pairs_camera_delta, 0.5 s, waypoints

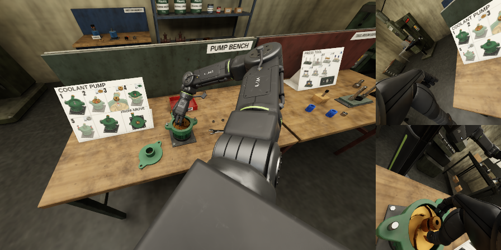R -35 -25 654, -15 61 78, -40 68 -61, 39, tips 12 14 104, 20 65 105, 6 65 105, -8 34 55, -18 33 50. L -476 108 298, 0 67 74, 83 42 -38, 81, tips 13 10 103, 18 -89 104, 3 -90 105, -11 -90 102, -24 -88 86. Base. Head -56 48. Camera 598, 0 -67 -74

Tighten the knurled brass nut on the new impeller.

R: position x=+1 y=-1 z=+0 rotation rx=+0.2 ry=-5.7 rz=-4.9 grip=-11 thumb thumb_x=+0 thumb_y=+6 thumb_z=+0 index index_x=+0 index_y=-7 index_z=+0 middle middle_x=+0 middle_y=-7 middle_z=+0 ring ring_x=+0 ring_y=+0 ring_z=-1 little little_x=+0 little_y=+0 little_z=-1 | L: position x=+0 y=+0 z=+0 rotation rx=+0.0 ry=+0.1 rz=-0.1 | base forward=+0 left=+0 turn_left=+0.0 | head pan=+0.1 tilt=+0.0
